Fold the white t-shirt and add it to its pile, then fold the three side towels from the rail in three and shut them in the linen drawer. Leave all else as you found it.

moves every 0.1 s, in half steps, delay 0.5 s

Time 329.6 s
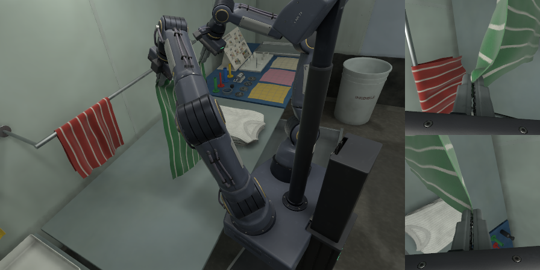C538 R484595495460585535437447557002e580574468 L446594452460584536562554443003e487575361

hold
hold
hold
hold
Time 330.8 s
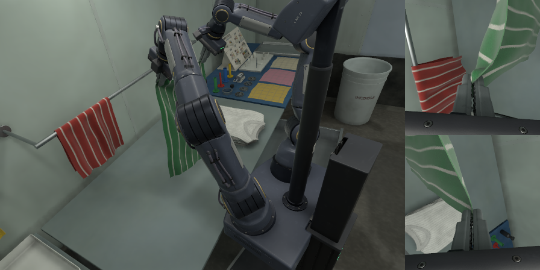C538 R484595495460585535437447557002e580574468 L446594452460584536562554443003e487575361

hold
hold
hold
hold
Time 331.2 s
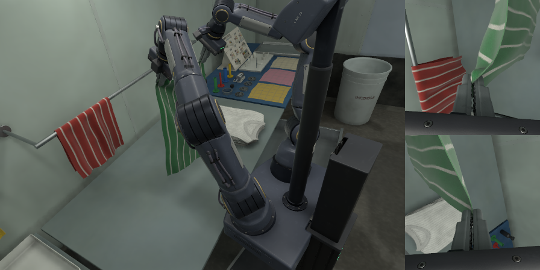C538 R484595495460585535437447557002e580574468 L446594452460584536562554443003e487575361

hold
hold
hold
hold
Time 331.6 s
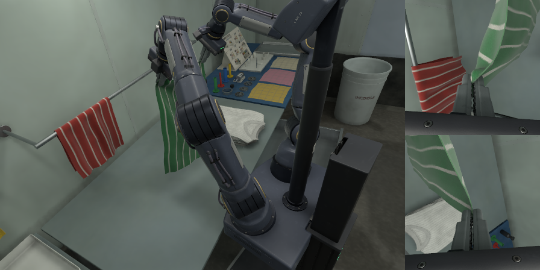C538 R484595495460585535437447557002e580574468 L446594452460584536562554443003e487575361

hold
hold
hold
hold
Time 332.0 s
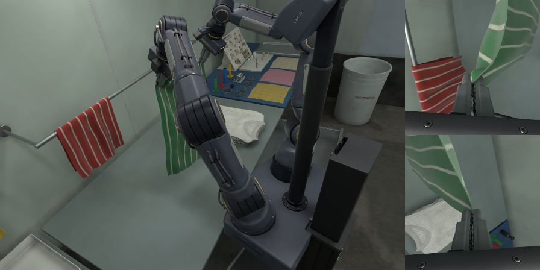C538 R484595495460585535437447557002e580574468 L446594452460584536562554443003e487575361

hold
hold
hold
hold
